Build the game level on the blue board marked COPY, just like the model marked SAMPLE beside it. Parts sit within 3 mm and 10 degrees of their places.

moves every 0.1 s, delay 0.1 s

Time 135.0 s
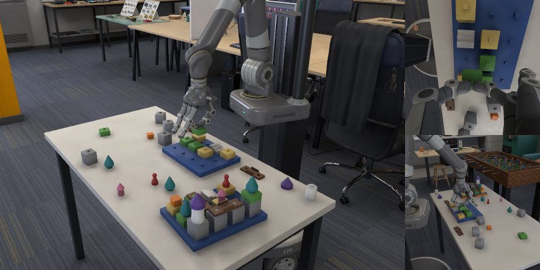C525 R497642589501600500421501439002t500484658i530608671m500510660r470602674e550506638

R514512496
R509514497
R505513498
R503512499
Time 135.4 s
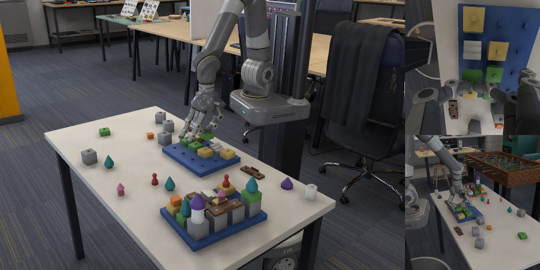C525 R504647587501600500421501439002t500484658i530608671m500510660r470602674e549506637

R502509500
R501507500
hold
hold
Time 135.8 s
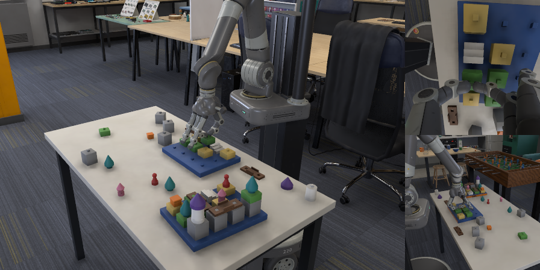C525 R505652587501600500421501439002t500484658i530608671m500510660r470602674e546507634

hold
hold
hold
R499501500
hold
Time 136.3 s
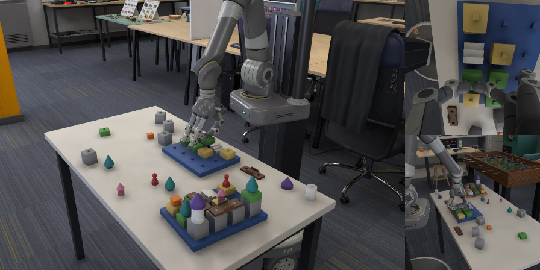C525 R505652587501600500421501439002t500484658i530608671m500510660r470602674e546507634

R499502500
hold
hold
R501500501
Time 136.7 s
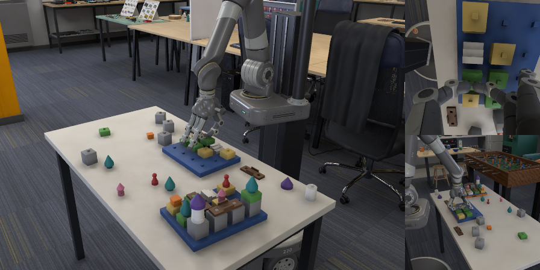C525 R504652586501600500421501439002t500484658i530608671m500510660r470602674e545507633

hold
R500500500
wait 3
R500501500
R500502501
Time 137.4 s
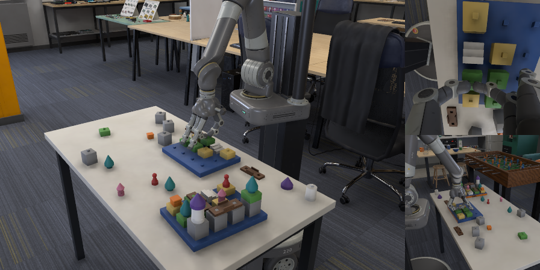C525 R504652587501600500421501439002t500484658i530608671m500510660r470602674e545507633

R500503501
R500503500
R500503500
R500503500
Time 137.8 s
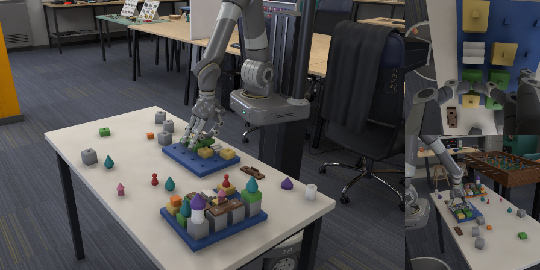C525 R504654587501600500420501439002t500484658i530608671m500510660r470602674e544507633

R500503500
R500502500
hold
R500500500
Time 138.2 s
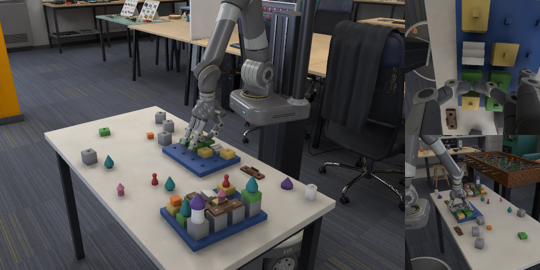C525 R504655587501600500421501439002t500485658i530608671m500510660r470602674e544508632

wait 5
Rt500502499m500496498r500504498
Rt500501500m500499500r500501500
Rt500499500i500501500m500501500
Rt500497500m500503500
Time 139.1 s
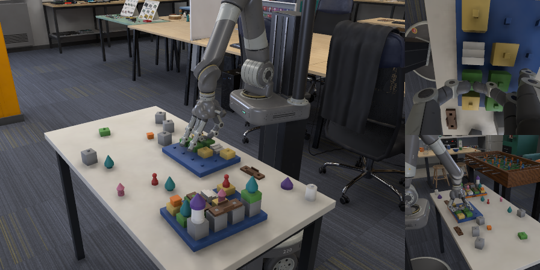C525 R504655587501600500421501439002t500484658i530608671m500510660r470603674e544508632

Rt500495500m500505500
R501500501t500494500i500504497m500508500r500506496
Rt500497500i500510493m500506500r500513492
R500500500i500513491r500517488
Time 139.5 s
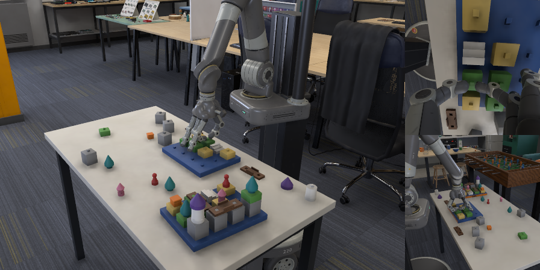C525 R505655587501600500421501439013t500480658i530610669m500517660r470602674e544508632

Ri500511491r500513491
Ri500507494r500515488
Ri500505496r500511491
Rr500509493
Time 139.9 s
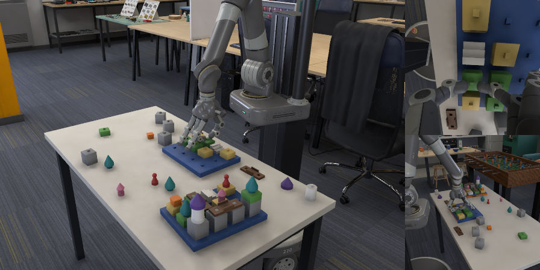C525 R505655587501600500421501439016t500479658i530620661m500519660r470618663e544508632

Ri500503497
Rr500503497
hold
R500498500
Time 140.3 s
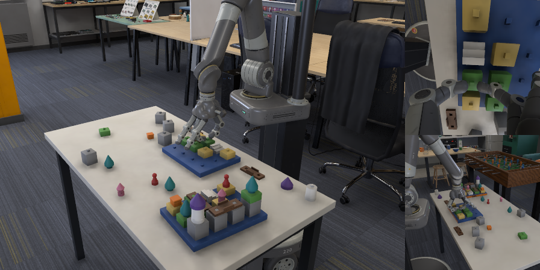C525 R505655587501600500421501439016t500479658i530624657m500519660r470624657e544508632

R500493500499500501500
R500488500
R500484500
R499481500
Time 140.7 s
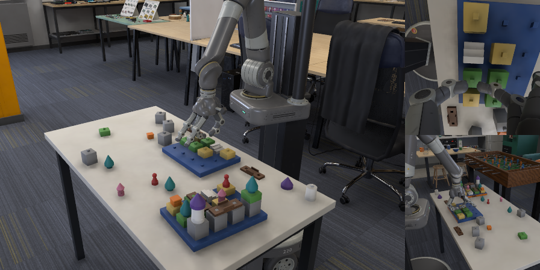C525 R505651587500600499421500439016t500479658i530624657m500519660r470624657e546507634

R498476501
R494473503
R486474505501498500500
R477479508501497499500
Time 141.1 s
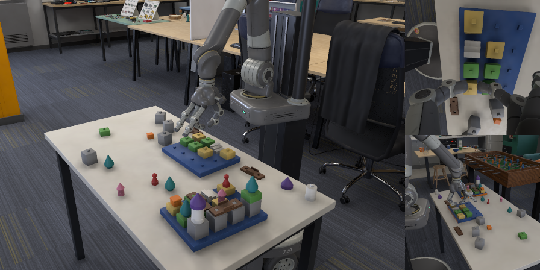C525 R503640588500600499421499439016t500479658i530624657m500519660r470624657e553505640

R467489512500496499500
R459496514500496500500
R457499514501495500500
R459500514501495500500
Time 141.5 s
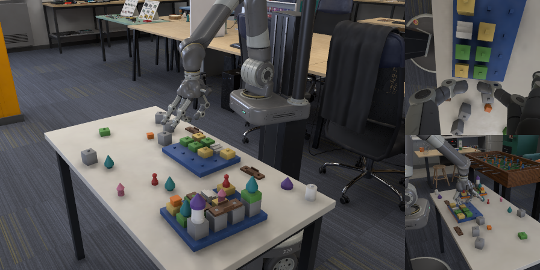C525 R487636593501600499425500434016t500479658i530624657m500519660r470624657e550505641

R462501514500496501500
R465500512500496501500
R469499510
R473499509500499501500
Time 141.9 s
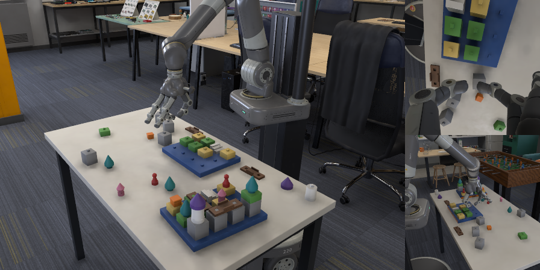C525 R471636598501600500430501429016t500479658i530624657m500519660r470624657e541507637

R477499508
R481499507
R485500505500500500500
R490501504
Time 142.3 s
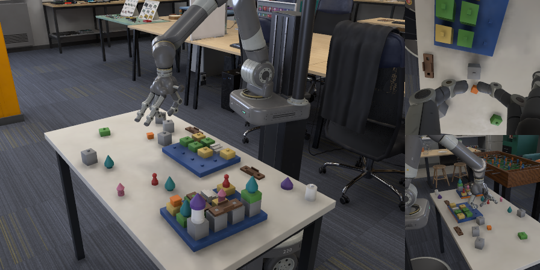C525 R461635602501600500430500429016t500479658i530624657m500519660r470624657e535509636

R495500502
hold
hold
hold
Rt500499501m500501501
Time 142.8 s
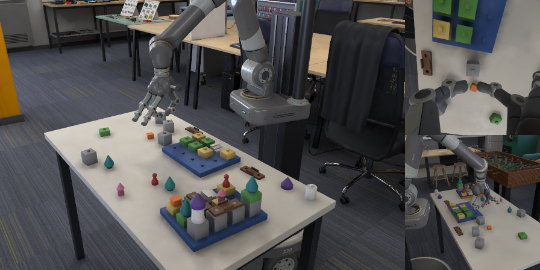C525 R459635602501600499430500429016t500479658i530624657m500519660r470624657e533510636

Rt500487512m500513511
Rt500463521m500538520
Rt500444518m500559516
Rt500442506m500555505
Rt500462498m500534498
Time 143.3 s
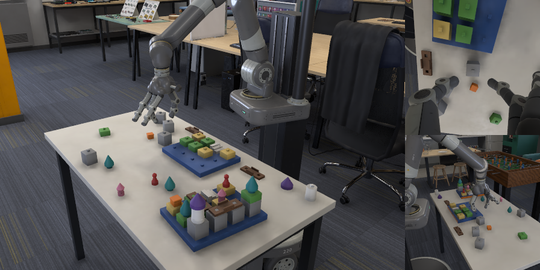C525 R459635602501600500430500429085t500447679i530624657m500556681r470624657e533510636

Rt500480495
hold
Rm500501499
Rt500505499m500494499
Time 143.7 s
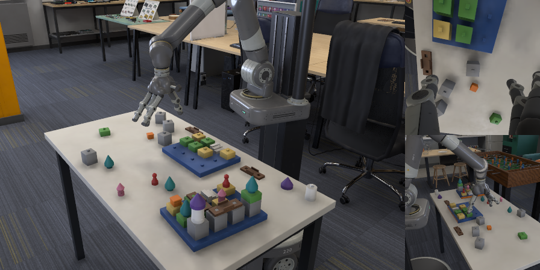C525 R459635602501600500430500429152t500409677i530624657m500590679r470624657e533510636

R500501500t500510499m500489499
R500503500t500510499m500489499
R500504500t500509499m500488500
R499504500t500508500m500487500
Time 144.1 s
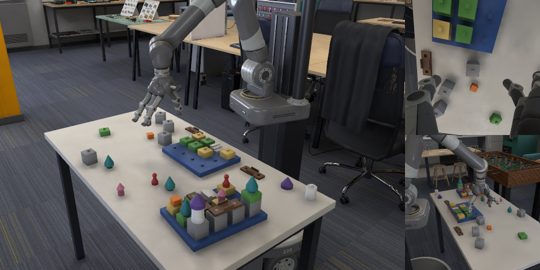C525 R459636602501600500430500429137t500418676i530624657m500579678r470624657e533510635

R499505500t500507500m500487500
R500507500t500506500m500488500
R500508500t500507499m500487500
R500508501t500508499m500487500
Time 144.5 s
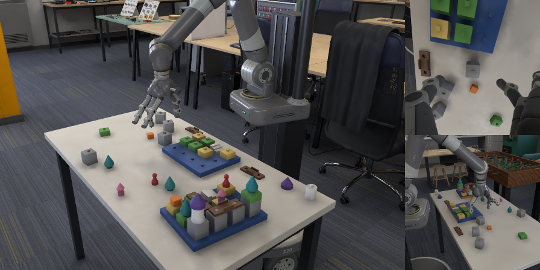C525 R459639602501600500430500429114t500427676i530624657m500564678r470624657e531510635

R499508501t500509500m500488500
R499508501t500509500m500488500
R500508500t500510500m500488500
R500507500t500510500m500495500
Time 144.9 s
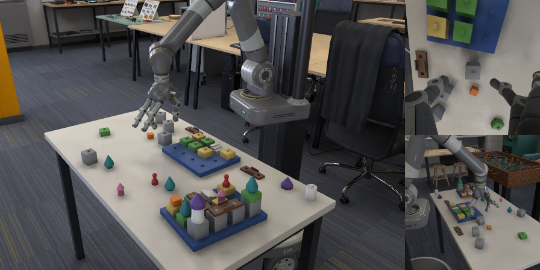C525 R459642603501600500430500429089t500436676i530624657m500548678r470624657e529511634

R500506500t500510500m500495500
R501505500t500510500
Rt500512500
Rt500507500m500499500
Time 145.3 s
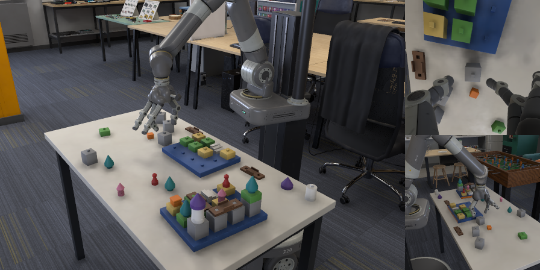C525 R459645603501600500430500429070t500447676i530624657m500541678r470624657e528512633

Rt500502500i500498502m500494500r500498502
Rt500501500i500501500m500499500r500501500
Rt500502500m500499500
Rt500506499i500498501m500496499r500498502
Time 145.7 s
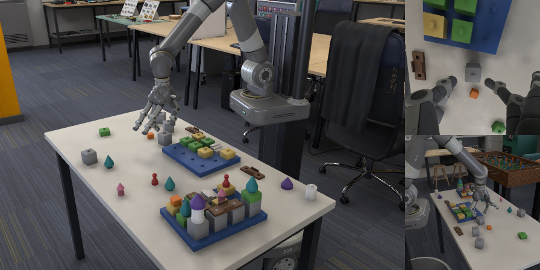C525 R459645603501600500430500429061t500453676i530624657m500537678r470624657e528512633

Rt500505500i500499500m500502500r500499500
Ri500502498r500501499
R500501500i500503497r500503497
R499504499i500503497
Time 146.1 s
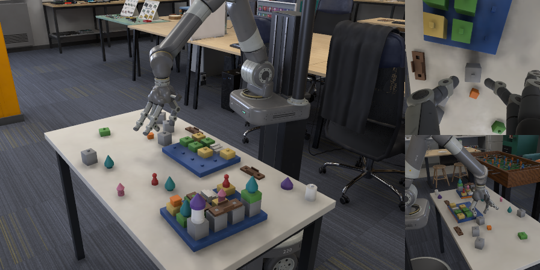C525 R459645603501600500430500429057t500458676i530620661m500538678r470621660e528512633

R499507499i500503497
R499509499i500503497
R500511499i500503497
R500514499
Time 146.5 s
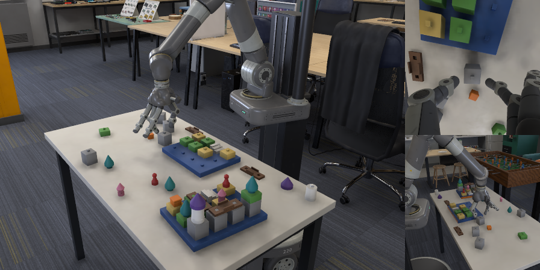C525 R458648602501600500430500429058t500458676i530618662m500539678r470622659e526513632

R500514499i500503497
R500510499
R500507500i500505496
R500504500
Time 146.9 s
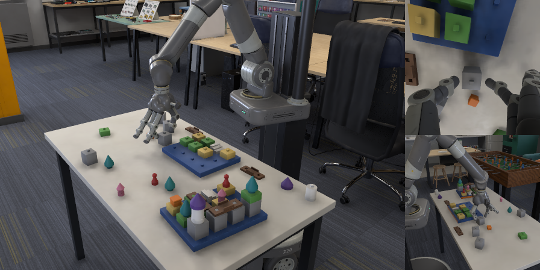C525 R458653602501600500430500429058t500458676i530616665m500539678r470622659e522515631

R499502500i500506495
Ri500505496
R500500500i500504496
hold
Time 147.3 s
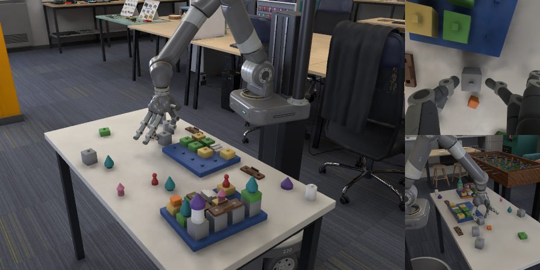C525 R458655602501600500430500429058t500458676i530621660m500539678r470622659e521515630

hold
Rt500505500m500495500r500503498
hold
Rt500505500m500495500
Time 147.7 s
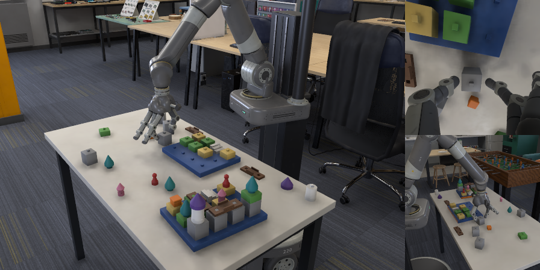C525 R458655602501600500430500429056t500459676i530624657m500539678r470623659e522515630

Rt500505500m500495500
Rt500505500m500495500
Rt500505500m500495500
Rt500505500m500495500
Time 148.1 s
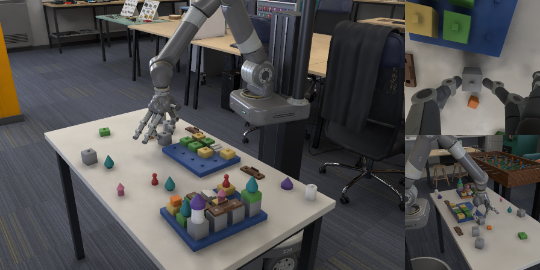C525 R458655602501600500430500429043t500465676i530624657m500532678r470624657e522515630

Rt500502499m500497499
Rt500507498i500496504m500490497r500496504
Rt500511496i500493506m500482494r500493506
Rt500513496i500493506m500479493r500493506
Rt500514497i500492506r500492506
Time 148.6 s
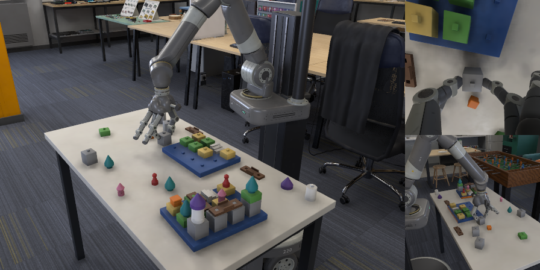C525 R458655602501600500430500429039t500467676i530621660m500530678r470622660e522515630

Rt500513497i500492506r500492506
Ri500492506r500492506
Ri500492505r500492505
R500498500i500492505r500492505
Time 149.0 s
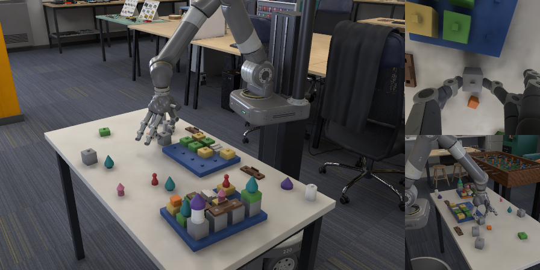C525 R458655602501600500430500429038t500468676i530612667m500530677r470612667e522515630

R500494500i500493504r500493504
R500489500i500493504r500493504
R501485499
R502482497i500496502r500495502
